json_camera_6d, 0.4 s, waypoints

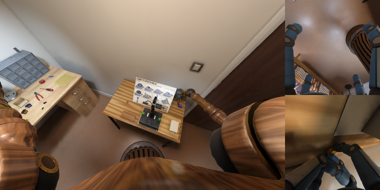R 356 -3 1160, -34 6 94, -49 -86 -12, 0, tips 0 33 118, 19 1 181, 0 -5 152, -20 1 182. L -662 473 367, 0 54 84, 19 -82 53, 195, tips 0 110 179, 110 0 179, 0 -110 179, -110 0 179. Base. Camera 988, 0 -55 -84
{"right": {"position": [0.356, -0.003, 1.160], "rotation": [-0.802, 0.500, -0.326, -0.488, -0.864, -0.122], "gripper": 0.000, "thumb": [0.000, 0.033, 0.118], "index": [0.019, 0.001, 0.181], "middle": [0.000, -0.005, 0.152], "ring": [-0.020, 0.001, 0.182]}, "left": {"position": [-0.662, 0.473, 0.367], "rotation": [-0.981, -0.159, 0.109, 0.193, -0.823, 0.534], "gripper": 0.195, "thumb": [0.000, 0.110, 0.179], "index": [0.110, 0.000, 0.179], "middle": [0.000, -0.110, 0.179], "ring": [-0.110, 0.000, 0.179]}, "base": [0.000, 0.000, 0.000]}

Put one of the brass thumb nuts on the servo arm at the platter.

{"right": {"position": [0.361, -0.006, 1.138], "rotation": [-0.803, 0.497, -0.330, -0.488, -0.865, -0.116], "gripper": 0.000, "thumb": [0.000, 0.034, 0.121], "index": [0.009, 0.000, 0.177], "middle": [0.000, -0.013, 0.146], "ring": [-0.010, 0.001, 0.177]}, "left": {"position": [-0.662, 0.473, 0.367], "rotation": [-0.981, -0.159, 0.110, 0.193, -0.823, 0.534], "gripper": 0.195, "thumb": [0.000, 0.110, 0.179], "index": [0.110, 0.000, 0.179], "middle": [0.000, -0.110, 0.179], "ring": [-0.110, 0.000, 0.179]}, "base": [0.000, 0.000, 0.000]}
